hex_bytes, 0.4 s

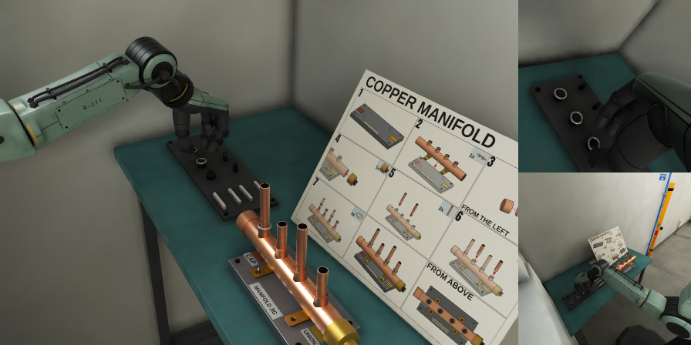R -123 587 1005, 0 100 0, 61 0 79, 31, tips 19 31 149, 31 82 150, 8 82 150, -13 48 79. Base. Camera 641, 0 54 84, 100 0 0

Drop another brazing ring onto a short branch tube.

7FC8048FE800800800D437FE85C8008007AD8008007C17F6800800800800800800
